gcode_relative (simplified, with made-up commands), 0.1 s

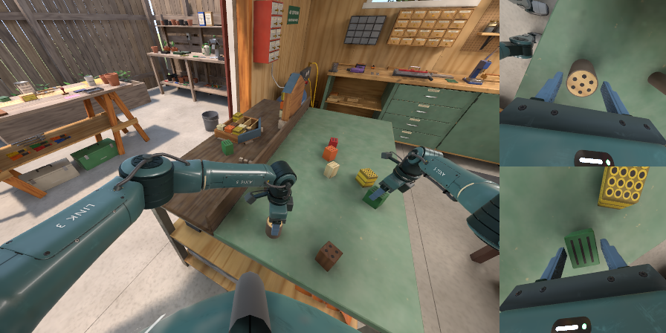R 580 -511 60, 18 11 -98, 52 -86 0, 64. L 450 -83 67, 0 0 -100, 100 -8 0, 72. Base. Head 0 40. Camera 115 0 587, 77 0 -64, 0 -100 0

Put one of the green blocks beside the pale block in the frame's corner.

T1 G91 G1 X0.0 Y-0.4 Z0.2
T2 G91 G1 X0.0 Y0.1 Z0.4 A-0.2 B0.0 C0.0 S72.2
